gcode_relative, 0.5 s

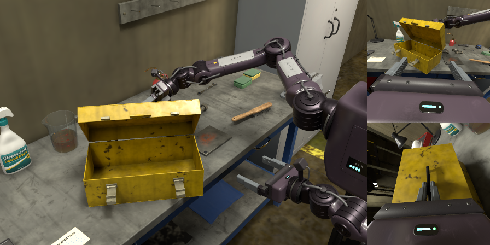R 342 -738 253, 93 -14 -33, -36 -44 -83, 9. L 329 -258 247, -5 -99 -14, -100 5 0, 110. Camera 1019 107 904, -61 -57 -55, -68 73 0

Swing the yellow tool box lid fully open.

T1 G91 G1 X-26.3 Y-33.0 Z-7.5 A15.1 B-11.6 C-1.6 S0.3
T2 G91 G1 X-0.2 Y-0.3 Z0.3
